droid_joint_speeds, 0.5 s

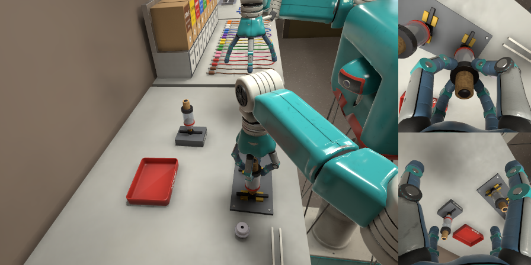R joints 93 29 -50 91 96 -114 -7, 416 -48 256, 0 0 -100, 0 100 0, 126, tips 0 -73 123, 72 0 123, 0 72 123, -72 0 123. L joints 67 71 -55 118 -87 95 -137, 403 287 121, 0 0 -100, -95 31 0, 32, tips 0 22 121, 22 0 121, 0 -24 123, -24 0 123. Torso joints 456. Base. Camera 425 689 564, 19 -76 -63, -98 -16 -10

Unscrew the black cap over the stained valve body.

[0.00, 0.00, 0.00, 0.00, 0.00, 0.00, 0.00, 0.00, 0.000, 0.000, 0.000, 0.000, 0.000, 0.000, 0.000, 0.000, 0.000, 0.000, 0.000, 0.000, 0.04, 0.02, -0.05, 0.00, 0.02, -0.03, 1.73, 0.86, 0.000, 0.000, 0.000, 0.000, -0.002, 0.002, -0.002, 0.000, 0.000, 0.000, -0.002, 0.001, 0.000, 0.000, 0.000, 0.000]
